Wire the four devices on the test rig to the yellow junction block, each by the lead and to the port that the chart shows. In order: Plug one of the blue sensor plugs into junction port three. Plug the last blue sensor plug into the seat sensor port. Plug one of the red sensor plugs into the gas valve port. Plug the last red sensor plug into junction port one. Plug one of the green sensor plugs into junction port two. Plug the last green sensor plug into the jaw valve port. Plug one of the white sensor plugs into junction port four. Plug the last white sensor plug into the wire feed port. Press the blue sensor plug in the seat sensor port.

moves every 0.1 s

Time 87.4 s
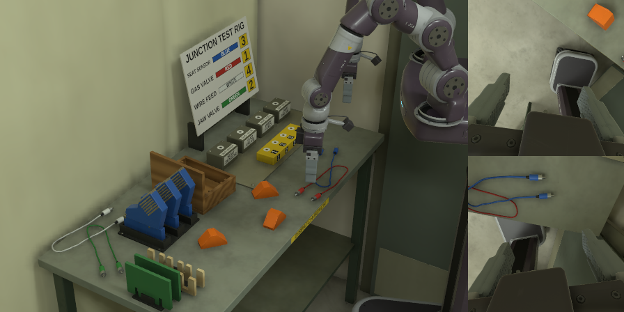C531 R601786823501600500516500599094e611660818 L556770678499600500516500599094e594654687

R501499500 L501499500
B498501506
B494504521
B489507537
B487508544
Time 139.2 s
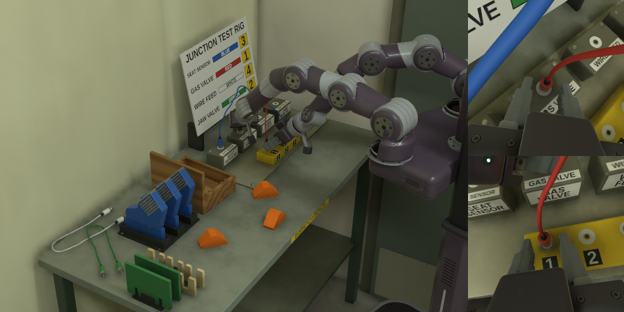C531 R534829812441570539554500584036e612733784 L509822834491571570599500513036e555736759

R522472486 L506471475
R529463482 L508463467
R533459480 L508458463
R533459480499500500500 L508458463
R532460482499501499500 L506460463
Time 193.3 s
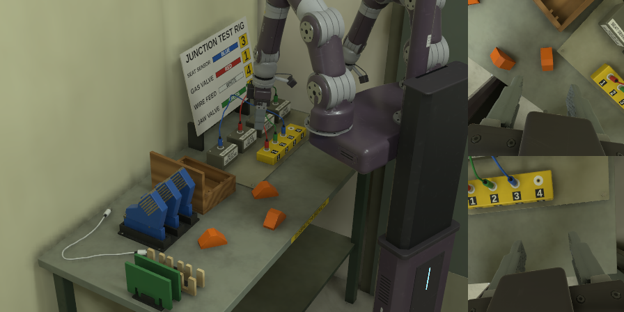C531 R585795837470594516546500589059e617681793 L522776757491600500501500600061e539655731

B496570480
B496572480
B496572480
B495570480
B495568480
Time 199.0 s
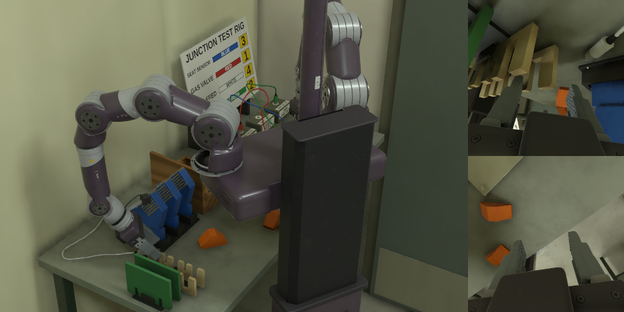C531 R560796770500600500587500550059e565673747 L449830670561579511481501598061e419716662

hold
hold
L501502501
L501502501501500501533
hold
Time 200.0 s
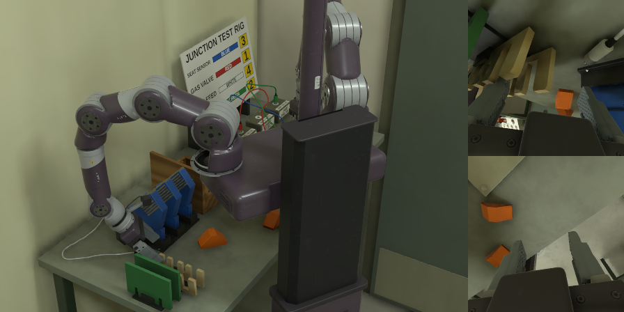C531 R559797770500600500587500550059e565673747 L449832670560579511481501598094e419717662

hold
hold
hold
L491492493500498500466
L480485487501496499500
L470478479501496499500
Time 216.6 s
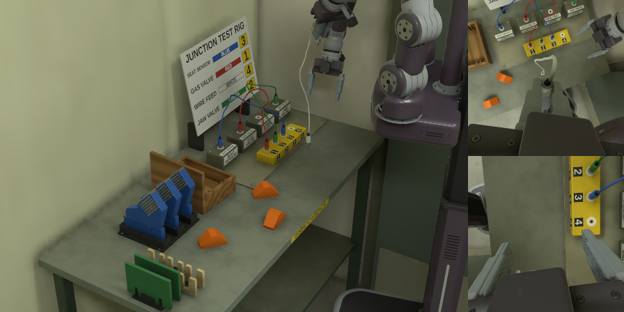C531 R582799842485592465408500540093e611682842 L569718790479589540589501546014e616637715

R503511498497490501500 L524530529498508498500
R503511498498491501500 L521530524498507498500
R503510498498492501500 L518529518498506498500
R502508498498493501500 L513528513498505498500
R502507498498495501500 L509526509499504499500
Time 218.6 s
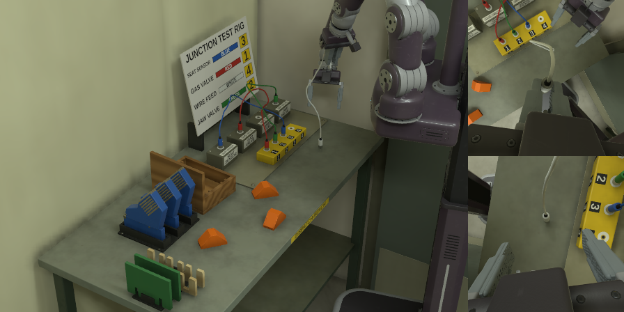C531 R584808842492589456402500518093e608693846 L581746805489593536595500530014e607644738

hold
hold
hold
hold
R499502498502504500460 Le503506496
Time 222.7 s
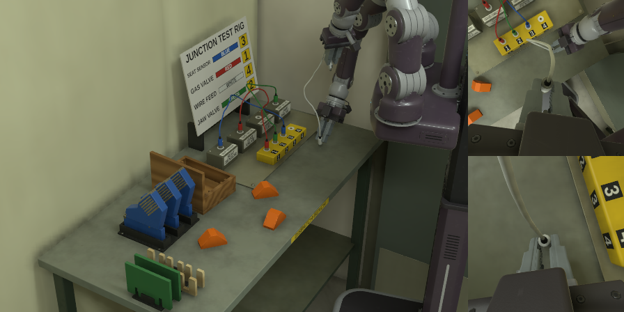C531 R581836830467583456421501561015e613721842 L581746805489593536595500530014e608646737

R501496499
hold
hold
hold
R500484500501503500500 L501500499
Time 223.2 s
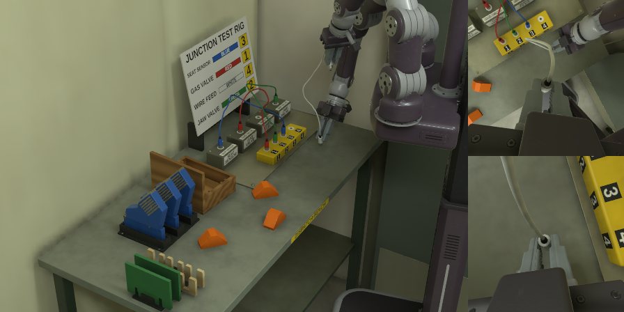C531 R582835830467583456421501561015e613720842 L581746805489593536595500530014e608646736

R498467503502506499500 L500500500501499500500
R496455508504508497500e500453495 L500501500502497501500e500500500
R494450513505508496500 L499502501502496501500
R490449519506508494500 L497503504502495501500
R486451523506508493500 L496504506501494500500
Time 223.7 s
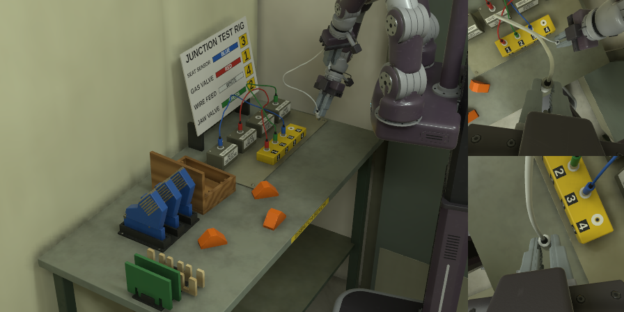C531 R578810838467589470431499573014e614696838 L580747807485592537593500537014e607647738

R481453526506507493500 L494504509501494501500
R477455528505507494500 L492505512502493501500
R471459527503507495500 L490506515502492501500
R466463526501507498500 L487507520502491501500
R460468525499508502500 L484510527503491502500
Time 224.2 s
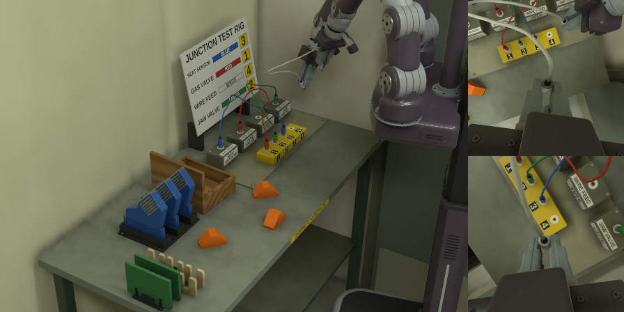C531 R563788853471593479441500581014e610678837 L574751816479591536587500550014e605651746

R455474523497509505500 L482514532505490503500
R452484518495509509500 L480520537506490505500
R453495514493509513500 L479526540507490506500
R459505509493509514500 L481532538508491506500
R466513506494508514500 L483537534509492507500
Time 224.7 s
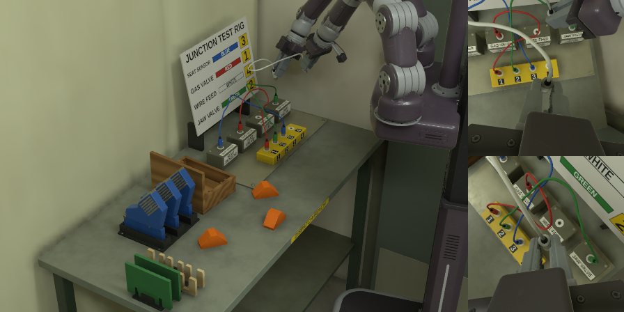C531 R539786861452584475455501589014e603685843 L564766837465585540576500565014e601668762

R473519502496507513500 L486542528508494507500
R479523501497507511500 L489546523508495506500
R484526500497506509500 L492549518507496506500
R489529500498505508500 L494551514506496505500
R493530500499505506500 L495552510505497504500
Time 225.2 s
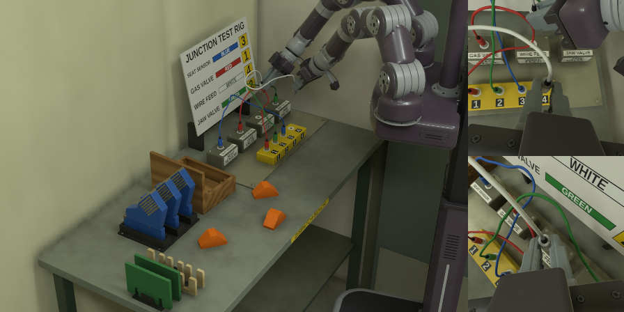C531 R529800862437573476465500594014e600703846 L558793848454576545570500572014e600700771

R495529500499505505500 L497553507504498504500
R497528499 L498551504503498504500
R499525499500503502500 L499546502503499503500
R500519499 L500536500
R501513498501502501500e500509500 L501525498502500501500e500526502
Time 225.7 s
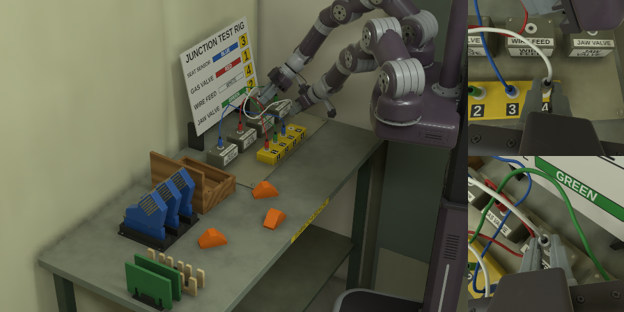C531 R527812862433571478469500595014e599717846 L557816851449573546568500574014e601728773

R501506498e498503501 L501512498e500512502
Le500505501
R501499499
R501499499
hold
Le498495506
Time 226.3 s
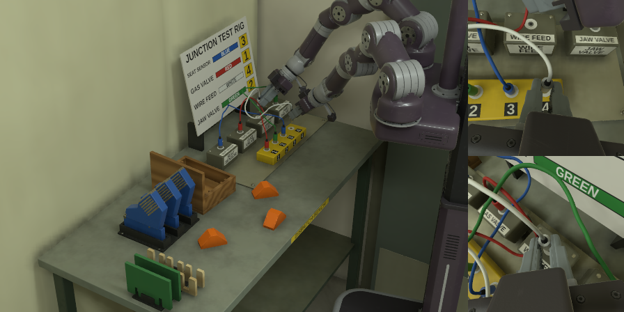C531 R527814862432570479470499595014e598718846 L557819850449572547568500574014e601731773

Le497491510
Le497490511
Le497490511
R500503499 L501502500
R500510498 L501507503501500501500
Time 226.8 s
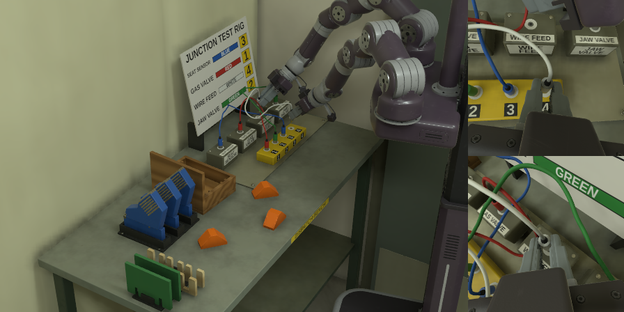C531 R527814862432570479470499595014e598719847 L557819851449572547568500574014e600727778

R500513498499500500500 L501511504
R500511499 L500510502501500501500
R501507499 L501507500
hold
hold
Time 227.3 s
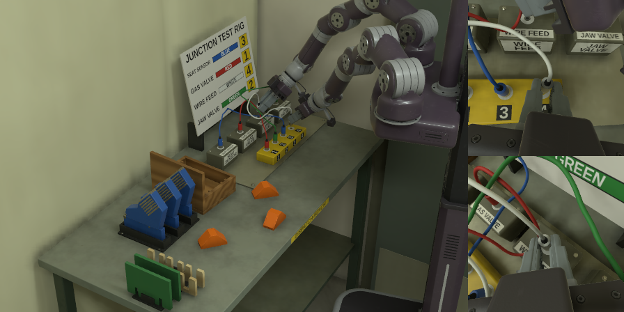C531 R527820862432570478470500595014e597724847 L557824852448571548567500574014e600733778

R501499499
hold
hold
hold
R501498498
Le499497505
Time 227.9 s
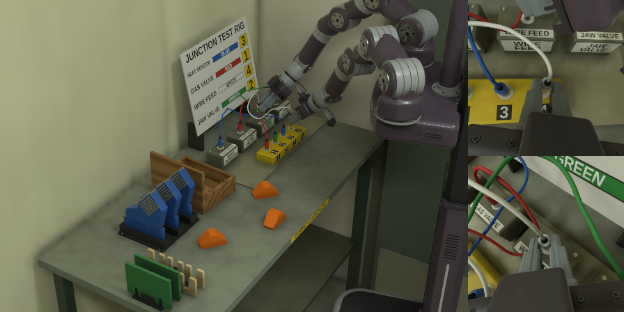C531 R527820862432570479470500595014e598724847 L557824852448571548568500574014e600733778

hold
L501500498e498497505
R500500499 L501501498
R501502499 L501503498
R501504498 L501504498
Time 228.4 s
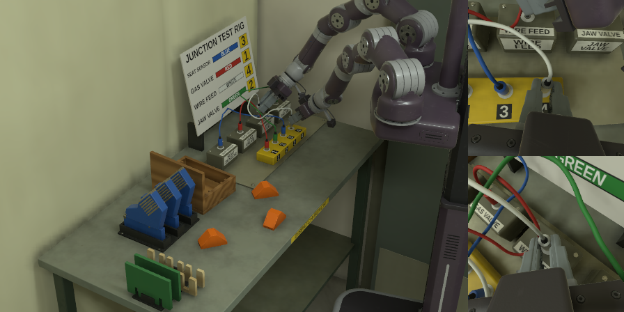C531 R527821862432570478470500595014e597725847 L557825852448571547567500574014e600732780

R501505499 L501505499
R501506499 L500506499
R501505499 L500505498
hold
hold
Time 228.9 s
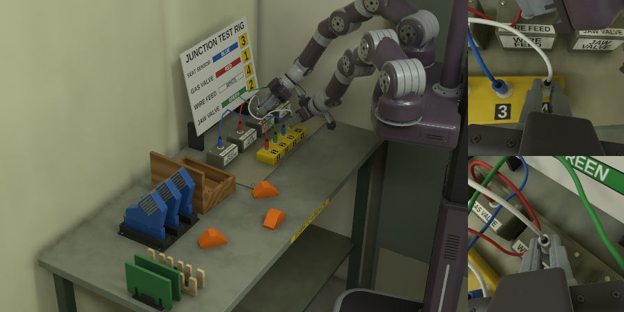C531 R527823862431570478470500595014e598727847 L557827852447570548567500574014e600735779

hold
hold
Le499499503
Le498497506
hold
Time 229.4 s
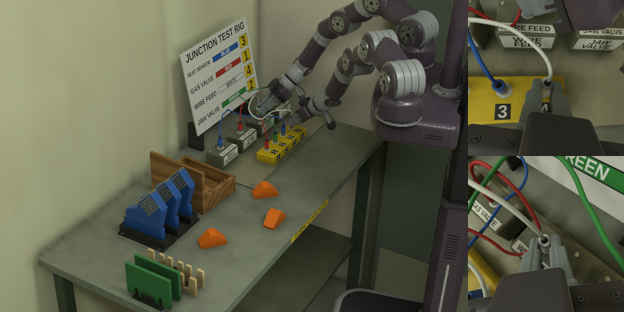C531 R527823862432570478470500595014e598727847 L557827852448570548567500574014e600734781

L501503499
R501503499 L501504498
R501505499 L501505498
R501507499 L501507498
R501508499 L501509498
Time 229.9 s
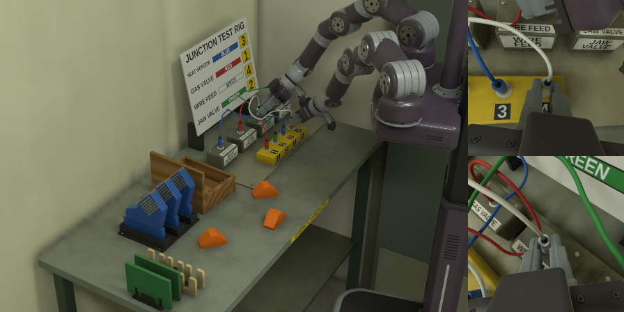C531 R527823862431569478470500595014e598728847 L558827852447570548567500574014e600735781

R501508499 L501509498
R501509499 L501510498
R502508499 L501508498
R502507499 L501508498
R502508499 L501509498
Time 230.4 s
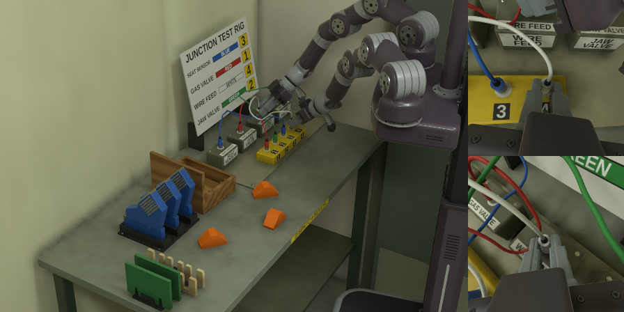C531 R527824862431569478470500595014e598730847 L558829852447569548567500574014e600736781

hold
hold
R502506499 L501507498e498499503
R502503499 L501504498
R501501499 L501501498
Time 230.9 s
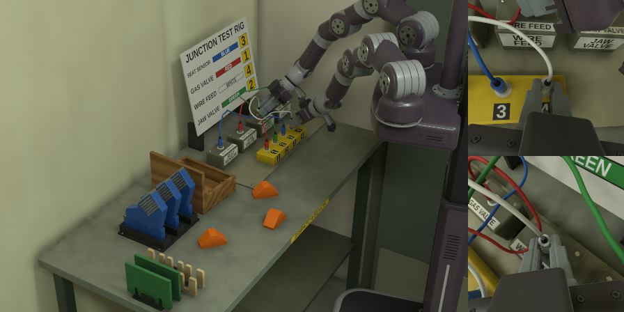C531 R527824862431569478470500595014e598729847 L557829852447570548567500574014e600735781

R501498499 L500499498
hold
hold
R501498499501500500521 L501499499500500500522
hold
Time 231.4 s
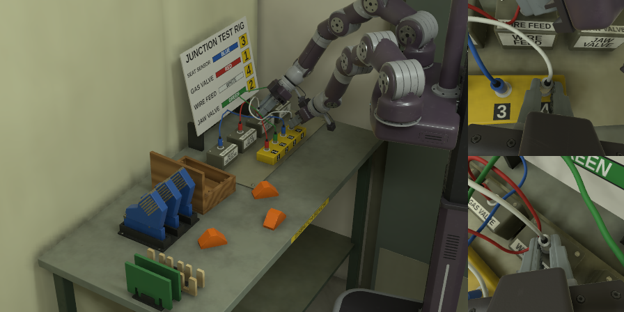C531 R527824862432570478470500595026e598728847 L557829852448571548567500574032e599734781

hold
hold
R504495499 L502497497
R512486502 L505491493
R521476505 L510484490
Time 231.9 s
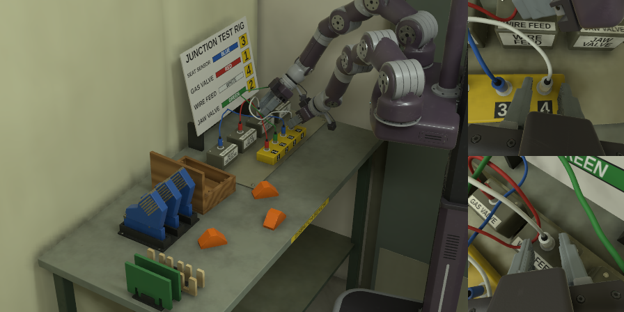C531 R528823863432570479470500595035e599725847 L558828852448571548567500574036e600732781

R529466507 L514479486
R534461509 L516477484
R536459509 L516476484
R534460509500500499500 L515475483
R531461508501499497500 L511472480498498499500
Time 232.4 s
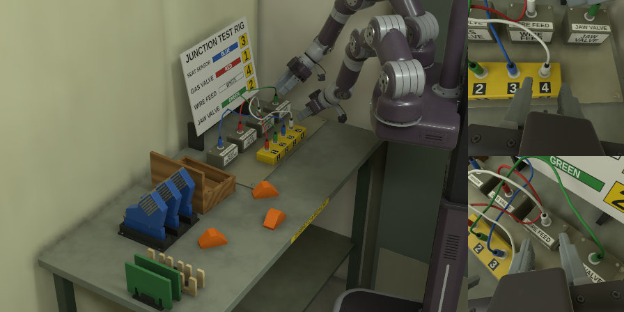C531 R546802868432570480471499596035e610704849 L566815844448571548568500574036e604717777

R526464504502499494500 L505473476496497496500
R521469498503499488500 L495479472493495492500
R517474493504499484500 L486484469491493490500
R517479487505500482500 L482487465491491490500
R522484481505502483500 L483487461492491490500
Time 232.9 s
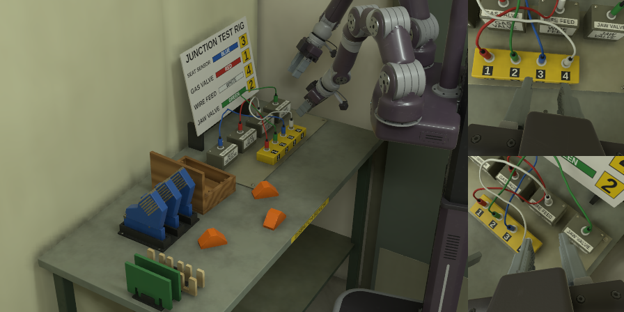C531 R557787867449584485470499595035e614683843 L563804829454582534560500580036e600698774

R531490472503504489500 L487484457493491491500
R538496466501505496540 L492481455494492492540
R540504464498506504540 L497481457496493495540
R538510465497507510530e532508479 L500482462498494497539e496473486
R534512470497506513500e528511487 L502484468499496499500e499477487
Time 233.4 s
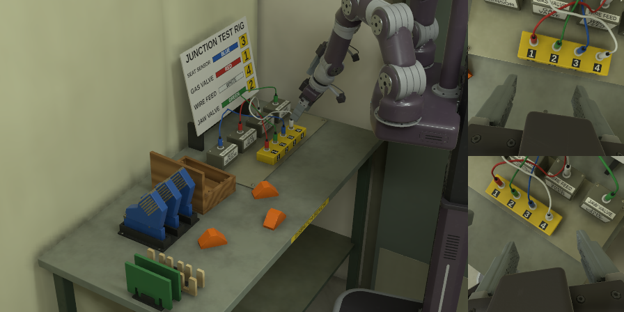C531 R576787851449585491481499598080e626677830 L559795808461589523550500587080e594682766

R528510476497506512500e522511494 L501486473499497499500
R519507483498505509500e514508498 L499489477498497499500
R512503488499503505500e508503500 L498491482
R506501493500501502500e503501501 L499495490
L500499496500499500500
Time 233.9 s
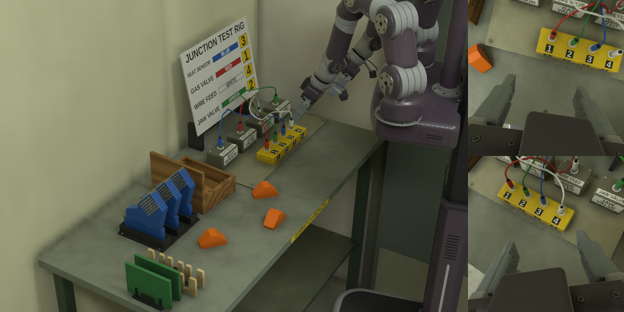C531 R585790843436576493488499599080e633680828 L559790798461590520547500589080e594675760

hold
R501499499
R501499499500500500480 L497499499500500500460
R500499500500499499500 L485498500500499501500
L471496503501497502500
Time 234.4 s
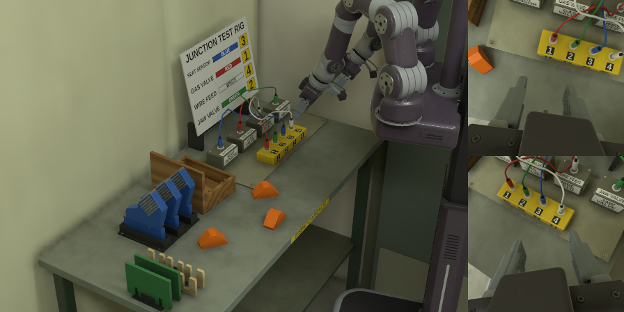C531 R585790843437577492488500599060e633680829 L556790799461590519545501589039e593676760

R499498501500499499500e496496507 L459491505501497502500e490502500
R499498501500499499500 L453486506501497502500
R499498501500499499500 L451484506502497502500
R500499500500499499500 L450485506502496503500
R500499499500499499500 L449488506502496504500
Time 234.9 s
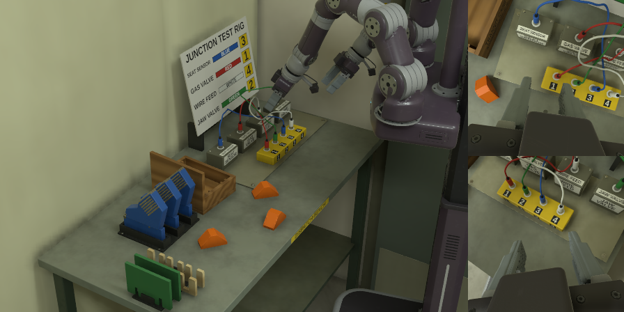C531 R585789844438578491486500599060e631678831 L534784802457588519540500591040e581676760

L450494506502496505500
Re496497508 L451506506502495507500
R501499498500500501500 L456519505503494509500e480535508
R502500498 L466532504503494510500
R502500497500501502500 L477541502503495510500
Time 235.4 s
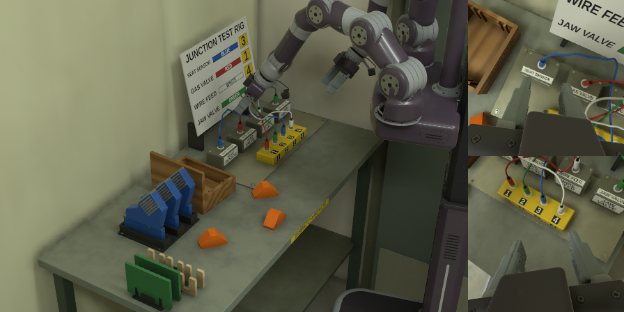C531 R585789844438578491485500599060e631678833 L507791806445581517531501595040e570690763

L486546500503495509500
R502499497500500501500 L491547499503496508500
R501499497499500501500e500501502 L492544500503497508500e500553504
R501500497e498501505 L492539501502497507500e500528502
R501500498500500501500e498500506 L492528502502498505500
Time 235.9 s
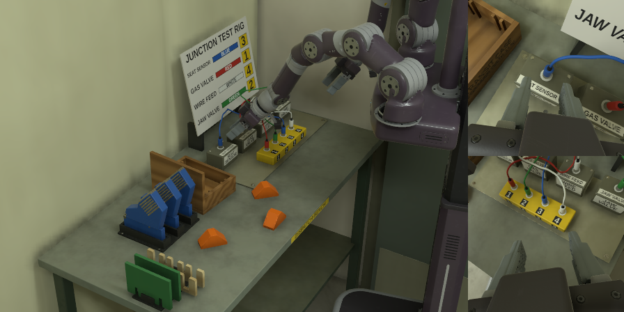C531 R585790843436577491486501599060e631678833 L500815806433573515523501597040e567717766

Re498500505 L493518502
Re499500503 L497508500501499502500e505519495
hold
R501499498
hold
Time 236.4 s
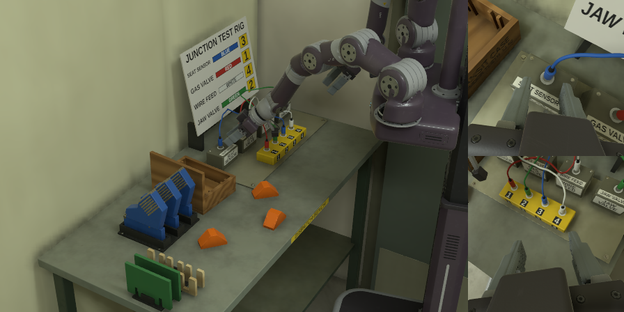C531 R585790843436576491486500599060e630678835 L498819807431571515521500598040e568725766

L499500500
L495503501
L492505502
L490506502
L490506502
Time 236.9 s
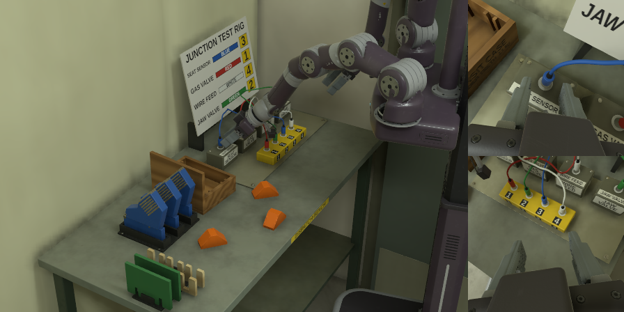C531 R585790843436576491486500599060e630678835 L495822808431571515521500598040e567729766

L492505502
L494502502
hold
L500499499
hold
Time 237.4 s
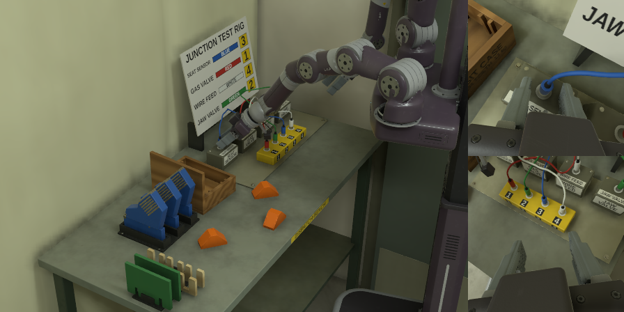C531 R585790843436576491486500599060e630678835 L492823809431571515521500598040e565732766

hold
hold
L501499499500501500460
hold
hold
hold
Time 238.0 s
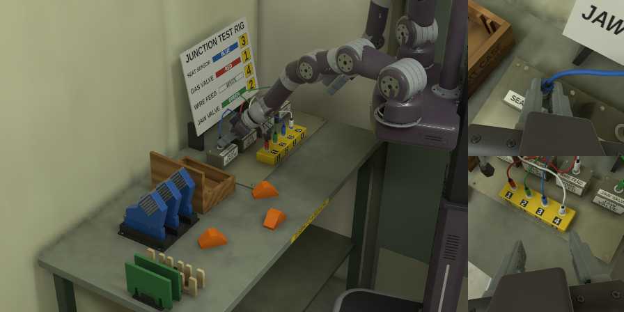C531 R585790843436576491486500599060e630678835 L492824809431571516522500597015e565732766

hold
L501501499
L501503499
L501504498
L501505498
L501506498
